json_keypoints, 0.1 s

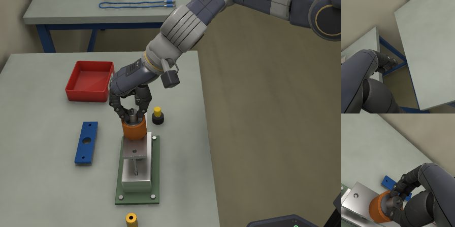R 534 -188 214, 0 0 -100, 99 -15 0, 15, tips 15 30 124, 24 59 126, 5 60 126, -10 43 56, -22 42 51. L 414 302 276, 0 0 -100, -100 0 0, 96, tips 15 12 123, 21 -106 124, 4 -106 125, -13 -107 122, -28 -104 102. Base. Camera 540 358 760, -12 -69 -71, -98 18 -1
{"right": {"points": [534.2, -187.8, 333.9, 517.0, -185.4, 213.9, 551.5, -190.8, 213.9], "thumb": [14.9, 29.6, 124.1], "index": [23.7, 59.2, 125.5], "middle": [5.4, 59.7, 125.5], "ring": [-10.5, 43.1, 55.8], "little": [-22.0, 41.7, 50.6]}, "left": {"points": [413.8, 302.4, 395.9, 355.8, 302.2, 275.9, 471.8, 302.3, 275.9], "thumb": [15.0, 12.0, 123.1], "index": [21.1, -105.7, 124.2], "middle": [4.0, -106.2, 125.3], "ring": [-12.5, -106.9, 121.5], "little": [-28.2, -104.4, 102.2]}, "base": [0.0, 0.0, 0.000]}

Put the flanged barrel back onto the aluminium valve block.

{"right": {"points": [533.5, -186.3, 332.9, 523.9, -185.6, 212.9, 543.8, -188.8, 213.0], "thumb": [17.2, 57.0, 113.2], "index": [21.3, 45.9, 119.8], "middle": [5.2, 45.7, 118.5], "ring": [-10.7, 43.3, 55.6], "little": [-21.4, 41.1, 51.2]}, "left": {"points": [413.1, 302.3, 396.2, 355.1, 302.1, 276.1, 471.1, 302.1, 276.2]}, "base": [0.2, 0.0, 0.000]}
